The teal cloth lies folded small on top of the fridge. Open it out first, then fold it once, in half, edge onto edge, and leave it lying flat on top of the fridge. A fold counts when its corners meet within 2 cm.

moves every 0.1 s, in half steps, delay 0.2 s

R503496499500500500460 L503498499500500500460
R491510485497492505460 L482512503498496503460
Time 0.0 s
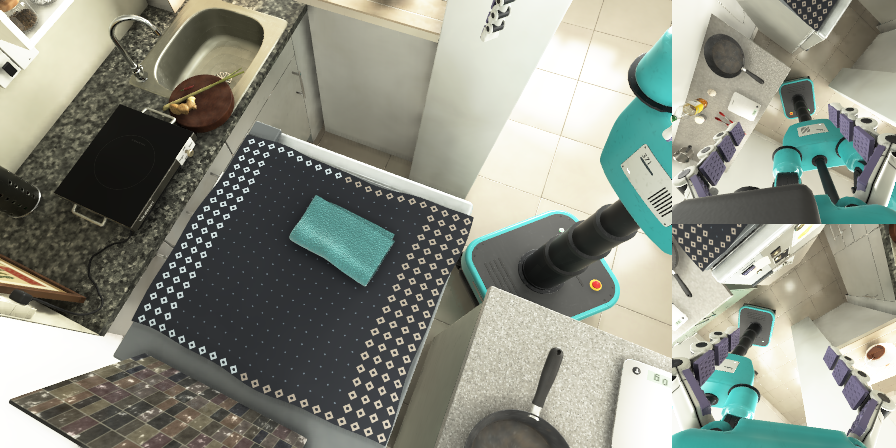C569 R540626385500600500465500594116e646569400 L591610300500600500465500594116e695566319

R471530463490480513460 L446536507495488508460
R451548443484470518500 L414558510490482513460
R438558433481466523460 L394570511488480516460
R436560429480464525460 L389572511488478516462
R439560429480464525460 L391572512487478518500
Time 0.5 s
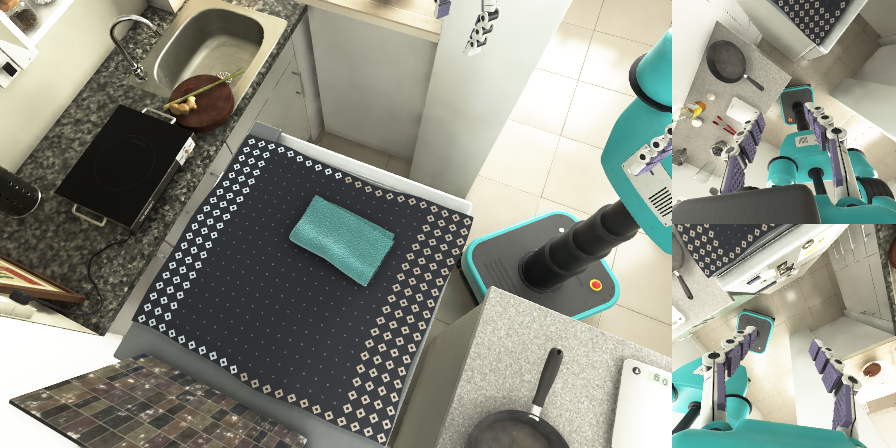C569 R535631378494600494455502589069e645569399 L582616301496600496459502591055e691567318

R441556428480462525500 L393570513487478518500
R443556429480462525500 L395570512487478518500
R440558430480464525500 L393572513488478519500
R439560429480464525500 L391572512488478519500
R437558427480464525500 L391572512488478519500
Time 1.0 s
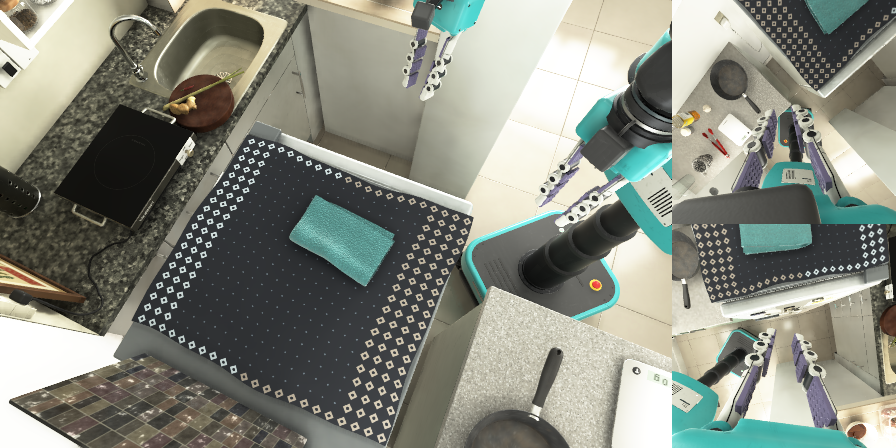C569 R520645362480595475430504572026e637572397 L556634304485598484443505582024e674570318

R439558429480462525500 L392572510487478518500
R453544443483470520500 L394572511487480518500
R475526465 L394570511487480518500
L394570511489480517500
L395570510489478517500
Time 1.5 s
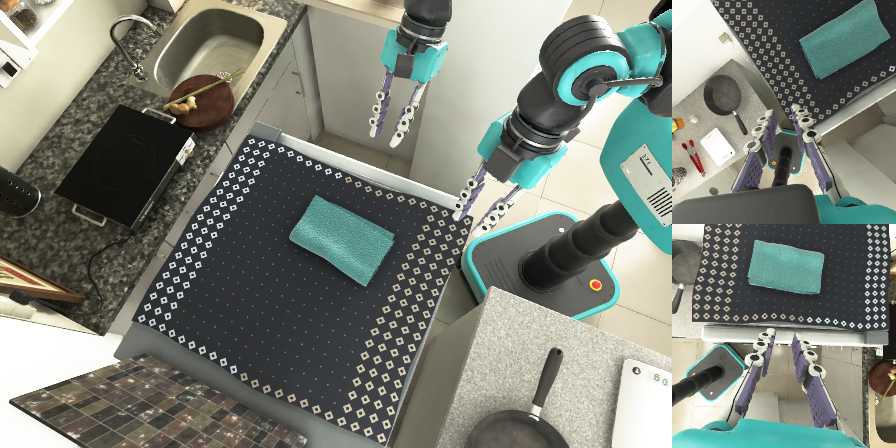C569 R508656350474588459416500554026e628576396 L535648307477594474432504573024e659575320

L395570510488478519500
L394570511487478518500
L415556508489482514500
L449534506
hold
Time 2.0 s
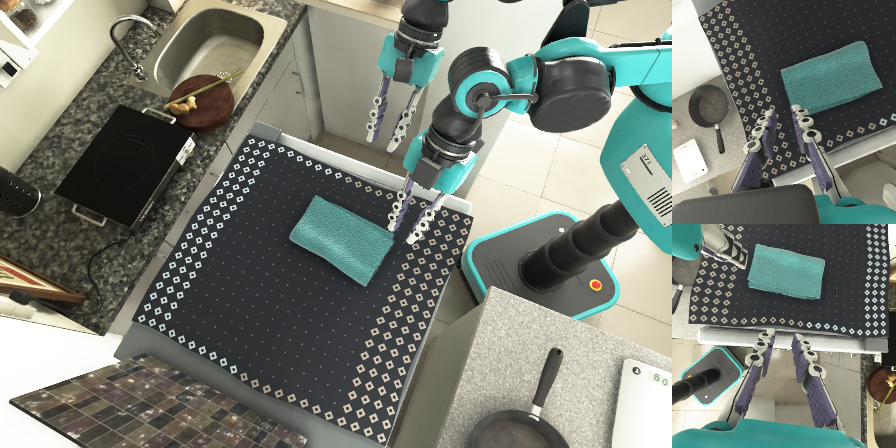C569 R507657349473587458415500553026e627576395 L510665310472588461420501560024e635593325

hold
hold
hold
hold
L501498498
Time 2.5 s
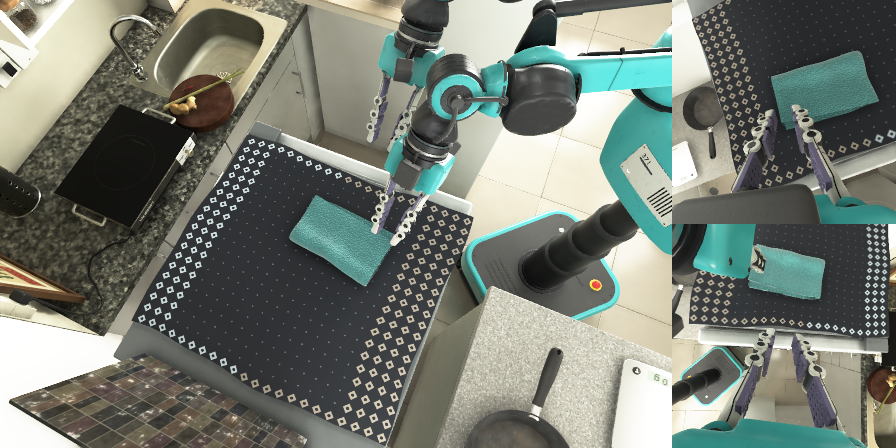C569 R508657349473587458415500553026e627576395 L508666310471586459419500558024e633595326

R501496498 L502496497
L505492496
hold
hold
hold
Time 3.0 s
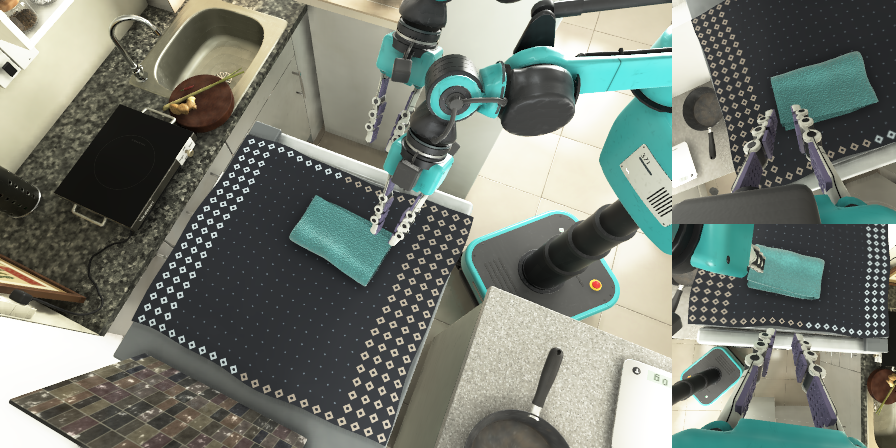C569 R507657349474587458415500553026e627576395 L508666310471587459419500559024e633595326

L503498499
hold
L503500499
L496514495
L488532493500502500500
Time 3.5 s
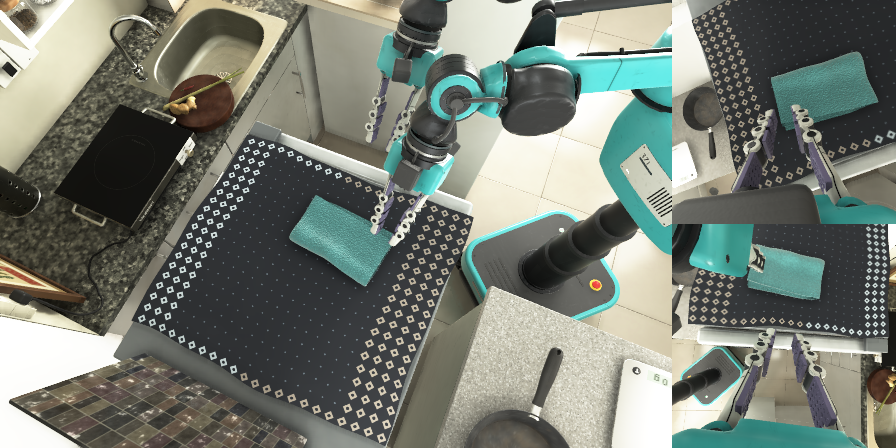C569 R507657349474587458415500553026e627576395 L508666310471587459419500559024e633595326

L481544488
L480546490
L488532493502502501500
hold
R506494499
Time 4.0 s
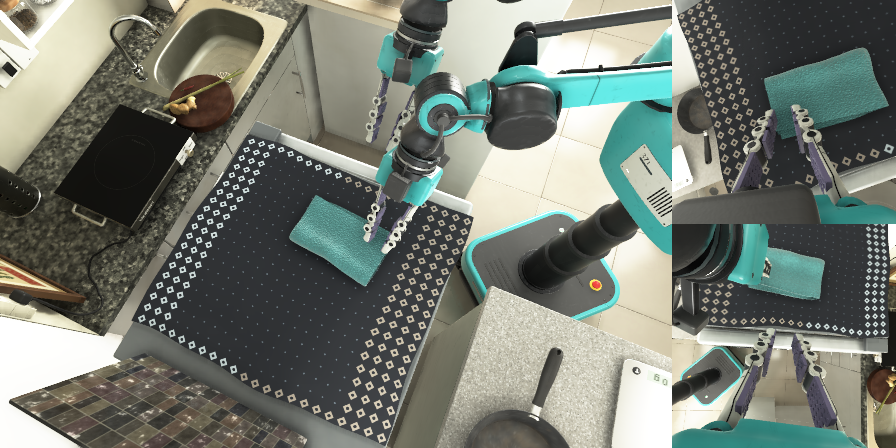C569 R507657349474587458415500553026e627576395 L504675308471587459419501559024e628600325

hold
hold
hold
hold
hold
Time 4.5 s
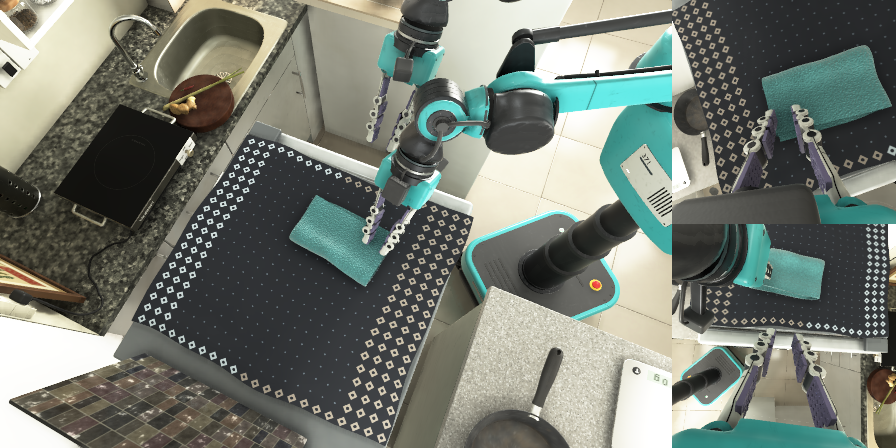C569 R507657349474587458415500553026e627576395 L504675308470587460420500560024e629600325

hold
L506494499
hold
hold
hold
L504498498
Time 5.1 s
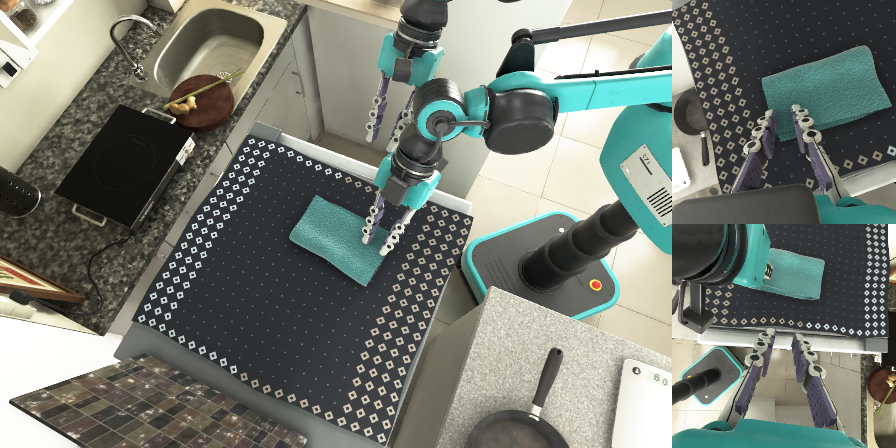C569 R507657349474587458415500553026e627576395 L504675308470587460420500560024e629600325

L504502498
L504506498
L504510498
L504512498
L504512498
L504496498
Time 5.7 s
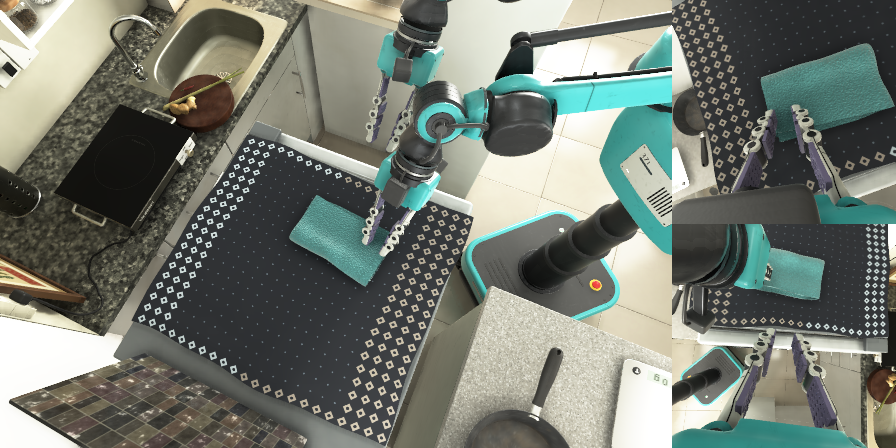C569 R507657349474587458415500553026e627576395 L504677308470587460420500560024e628600325

hold
hold
hold
hold
hold
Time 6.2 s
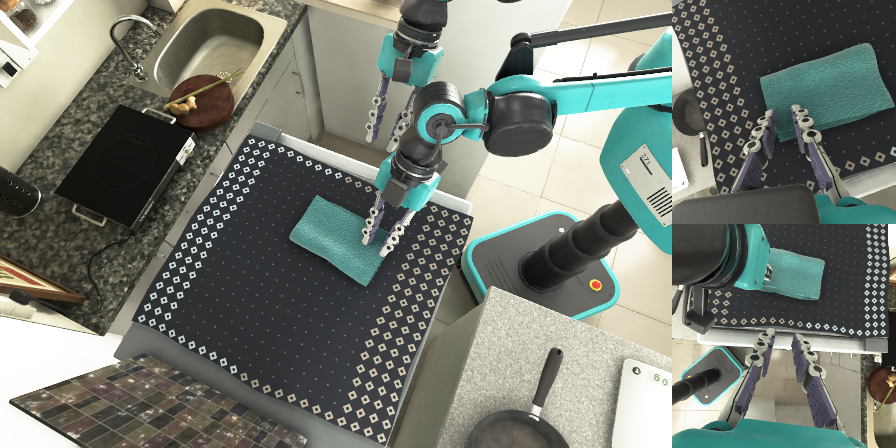C569 R507657349474587458415500553026e627576395 L504677308470587460420500560024e628600325

L504498498500500500490
L504500498500500500490
L504500498500500500490
L504500498500500500493
L503500499500500500493
hold
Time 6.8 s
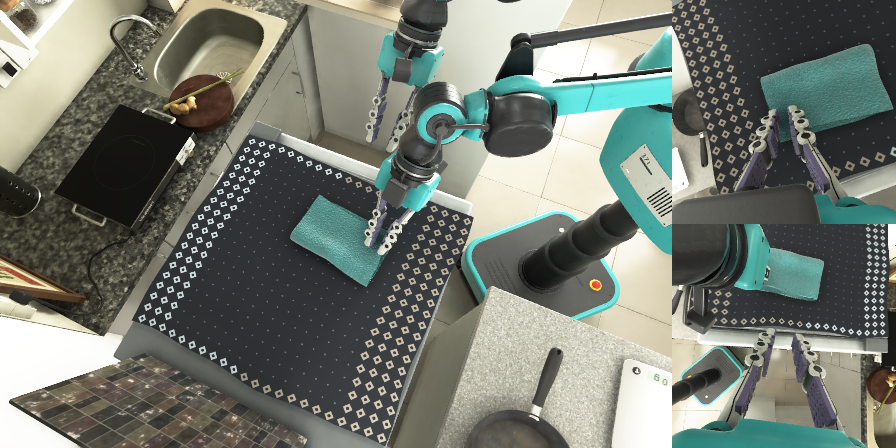C569 R507657349474587458415500553026e627576395 L504677308470587460420500560007e628600325

L503500499500500500495
hold
L504502498
hold
hold
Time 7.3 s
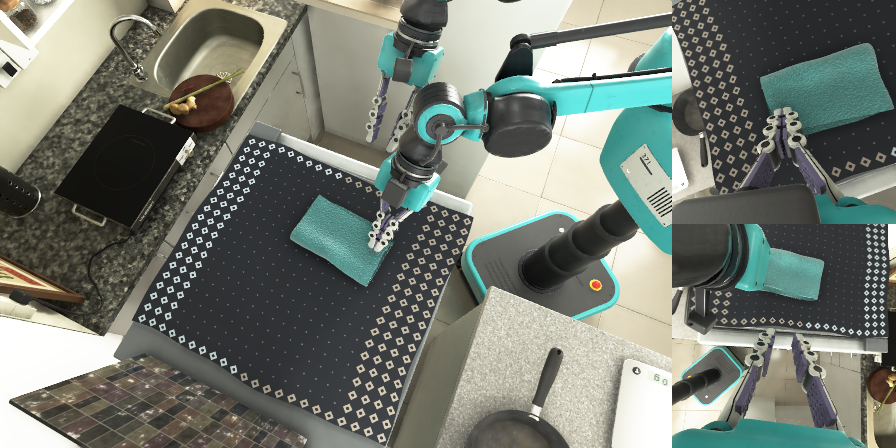C569 R507657349474587458415500553026e627576395 L504677308470587460420500560000e628600325

L504500498
hold
L503502499
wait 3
L504502498
hold
hold
L504494498
L504488498500500500524
L504484498
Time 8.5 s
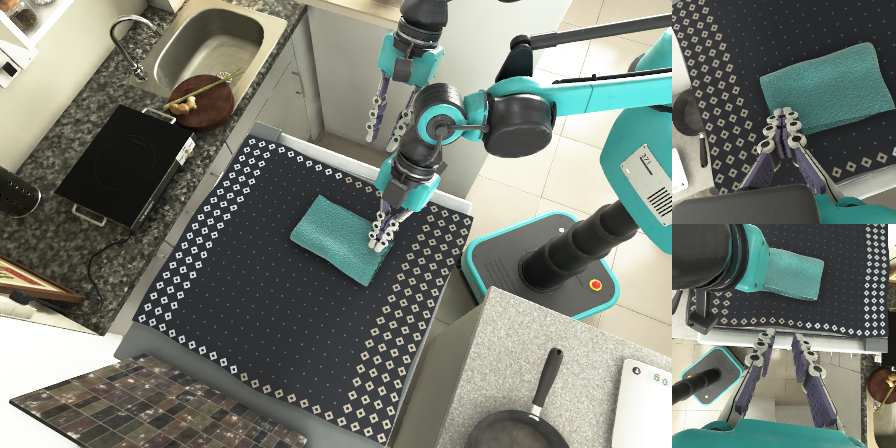C569 R507657349474587458415500553026e627576395 L504677308470586460420500560000e628600325

L503486499
L503492499
L503498499
L504506498
L504508498
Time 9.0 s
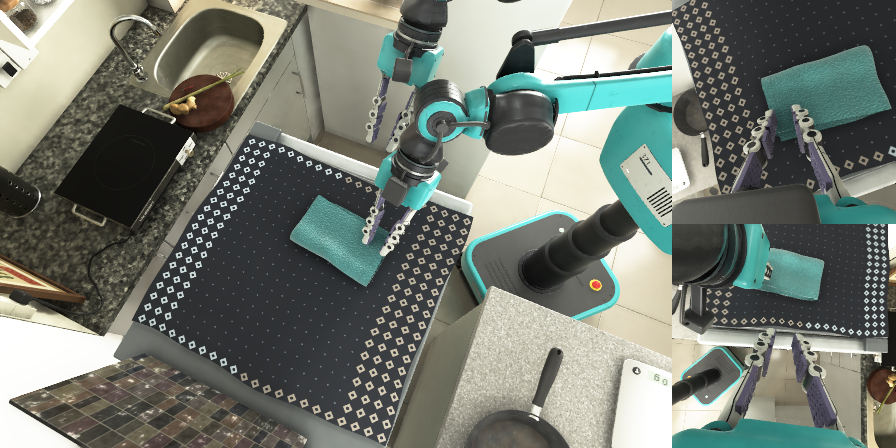C569 R507657349474587458415500553026e627576395 L504676308470586460420500560024e629600325

L504510498
L503508499
hold
hold
hold
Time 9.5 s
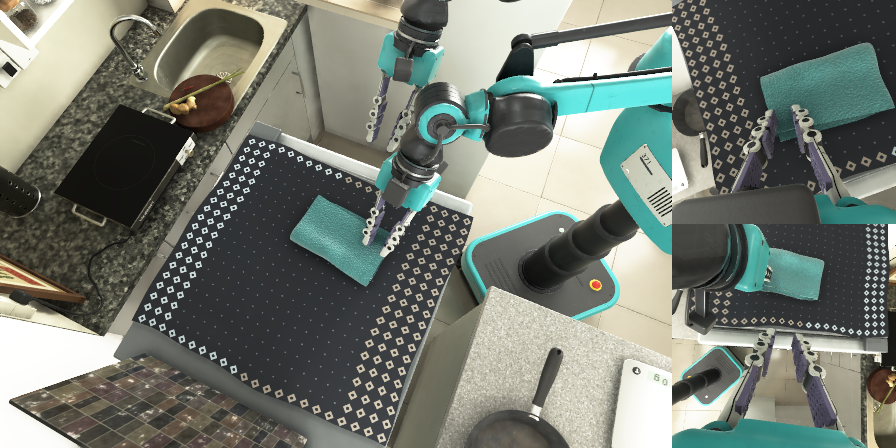C569 R507657349474587458415500553026e627576395 L504677308469586460420500560024e628600325

L502504497501500498490
L502504497501500498490
L502504497501500498490
L502502497500500500490
L504502498500498500492
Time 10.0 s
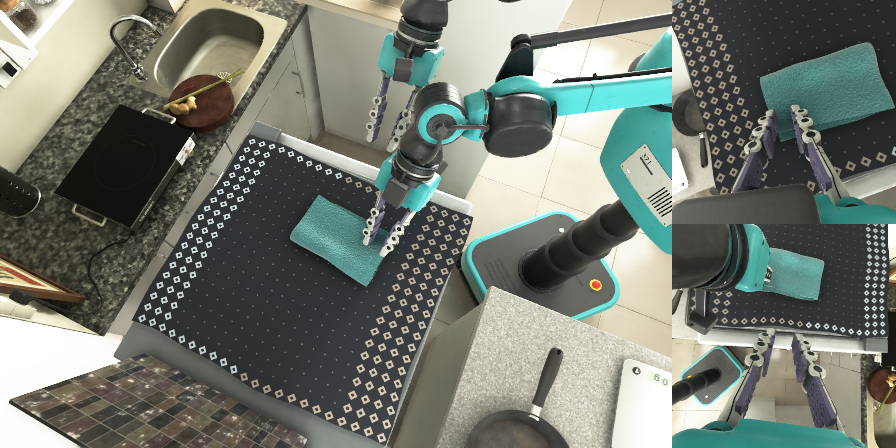C569 R507657349474587458415500553026e626576395 L504677308470586460420500560015e628601325

L504502498500498500492
L504502498501500498493
L504502498501500498495
hold
hold
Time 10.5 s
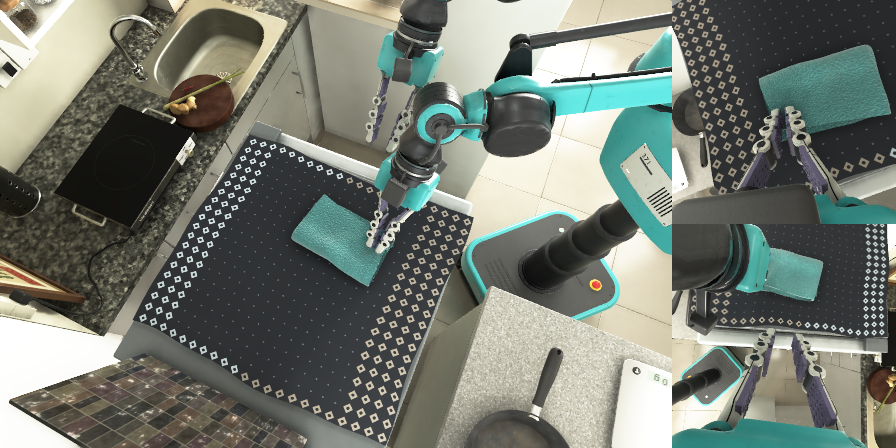C569 R507657349474587458415500553026e627576395 L504677308470587460420500560006e628601325

hold
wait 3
L504492498
L501484498500500500533
L498480499
L494482501
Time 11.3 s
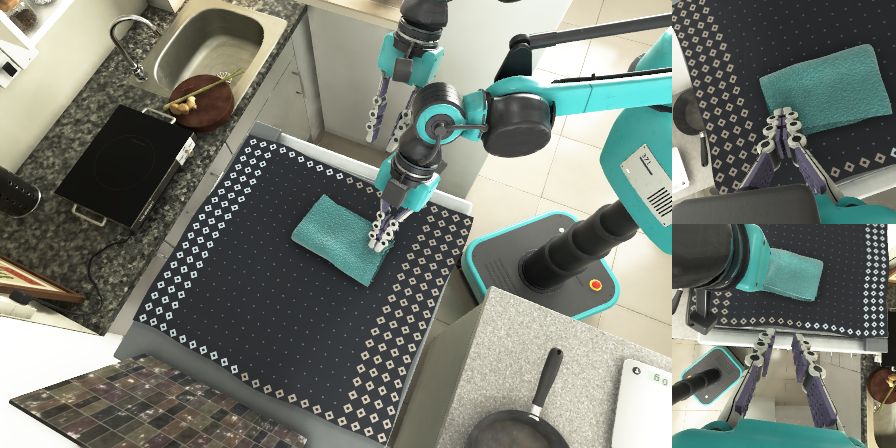C569 R507657349474587458415500553026e627576395 L504677308470587460420500560000e628601325

L492486502
L492492502
hold
L498498499
hold
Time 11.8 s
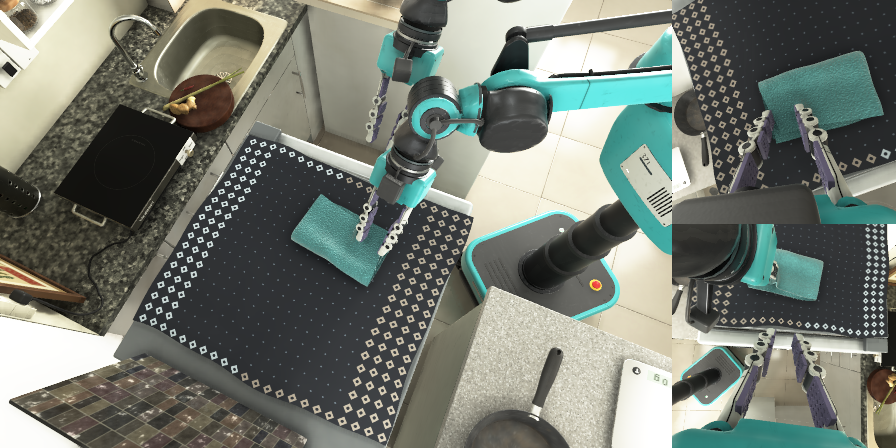C569 R507657349474587458415500553026e627576395 L502675309471587460420500560033e627602325

hold
hold
L504486498500500500497
L503476499
L502468501
L499468502
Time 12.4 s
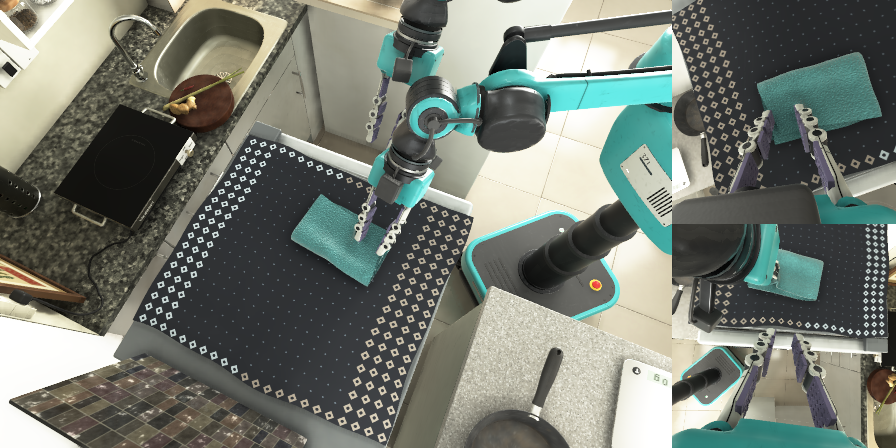C569 R507657349474587458415500553026e627576395 L502674309471587460420500560030e627602326

hold
L501486498
hold
hold
hold
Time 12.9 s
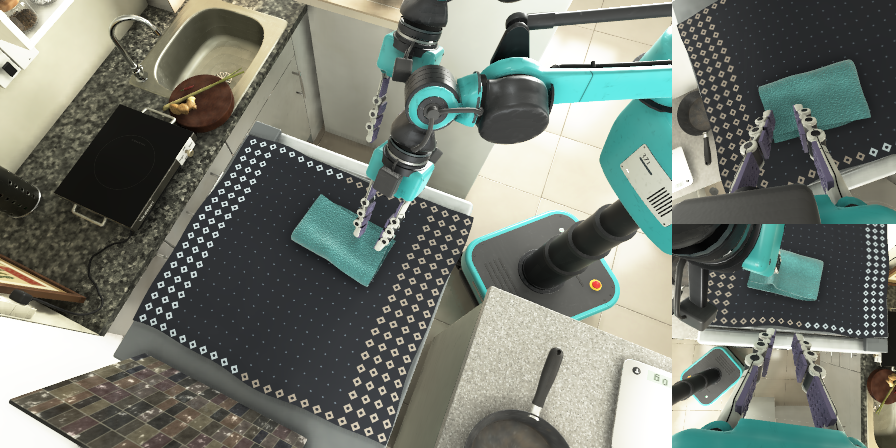C569 R507657349474587458415500553026e627576395 L501670309471587460420501560030e627603326

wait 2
L504514500502500504500
L503530502505500508500
L504536500
L504530500
L504522498
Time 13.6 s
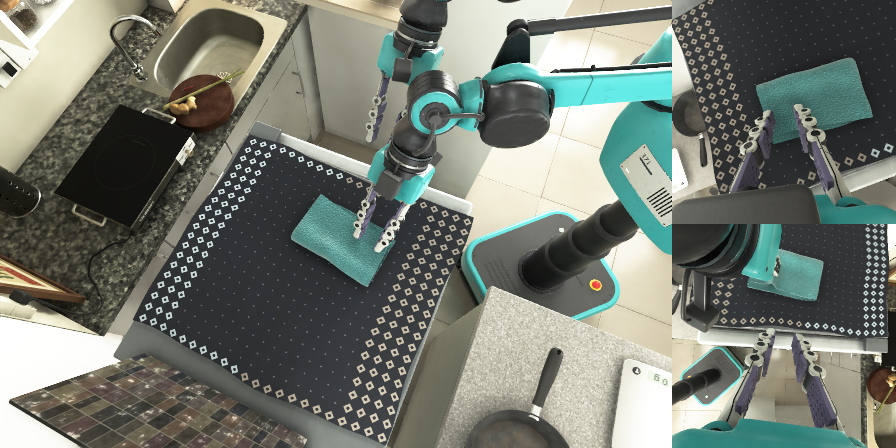C569 R507657349474587458415500553026e627576395 L501674309468586461420497560030e628601325

L503516499
L503510499
L503508499
hold
hold
